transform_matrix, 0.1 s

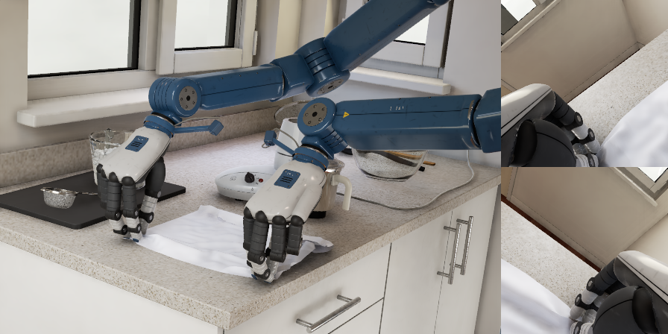R 572 -685 21, -1 0 -100, 100 0 -1, 2, tips 21 53 177, 34 76 178, 9 77 178, -14 57 94, -31 56 85. L 558 -388 22, -1 0 -100, -100 0 1, 0, tips 21 -55 177, 34 -74 179, 9 -76 178, -14 -57 94, -30 -56 84. Camera 1674 309 532, -81 -54 -24, -57 82 8
right matrix: -0.002 1.000 -0.012 0.572 1.000 0.002 0.002 -0.685 0.002 -0.012 -1.000 0.021; gripper: 0.002; thumb: 0.021 0.053 0.177; index: 0.034 0.076 0.178; middle: 0.009 0.077 0.178; ring: -0.014 0.057 0.094; little: -0.031 0.056 0.085
left matrix: -0.003 -1.000 -0.007 0.558 -1.000 0.003 0.001 -0.388 -0.001 0.007 -1.000 0.022; gripper: 0.000; thumb: 0.021 -0.055 0.177; index: 0.034 -0.074 0.179; middle: 0.009 -0.076 0.178; ring: -0.014 -0.057 0.094; little: -0.030 -0.056 0.084

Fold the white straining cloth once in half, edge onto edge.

right matrix: -0.002 1.000 -0.016 0.571 1.000 0.002 0.002 -0.685 0.002 -0.016 -1.000 0.019; gripper: 0.000; thumb: 0.021 0.058 0.177; index: 0.034 0.070 0.178; middle: 0.009 0.072 0.178; little: -0.030 0.056 0.085
left matrix: -0.004 -1.000 -0.009 0.558 -1.000 0.003 0.003 -0.388 -0.003 0.009 -1.000 0.021; thumb: 0.021 -0.059 0.177; index: 0.034 -0.069 0.178; middle: 0.009 -0.070 0.178; ring: -0.014 -0.058 0.094
